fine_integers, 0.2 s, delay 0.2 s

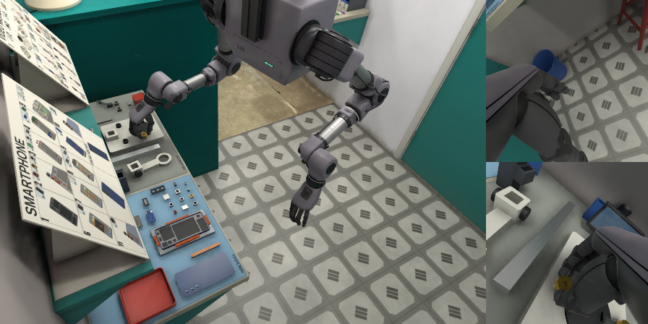R 340 -335 899, 0 1 -100, 98 -21 0, 17, tips 15 31 124, 22 63 125, 5 64 125, -12 41 57, -27 39 52. L 82 305 826, -33 10 -94, -94 7 34, 96, tips 15 12 123, 26 -105 124, 5 -106 125, -16 -106 122, -40 -102 103. Base. Camera 794 649 1857, -50 -47 -73, -72 69 5
33950,-33510,89895,-24383,-19666,-172,1738,1494,3102,12386,2189,6315,12550,500,6365,12480,-1160,4121,5672,-2749,3905,5182,8216,30537,82578,19718,-21642,-4537,9600,1502,1199,12308,2592,-10544,12443,500,-10621,12530,-1612,-10635,12168,-3973,-10203,10318,0,0,0

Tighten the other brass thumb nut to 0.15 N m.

33924,-33579,89829,-30501,-7485,-18,233,1586,4147,12105,2089,5558,12331,500,5852,12281,-1160,4219,5581,-2749,4004,5099,8219,30497,82562,19710,-21635,-4517,9600,1501,1198,12309,2592,-10544,12443,500,-10621,12530,-1612,-10635,12168,-3973,-10203,10318,-6,-2,-1
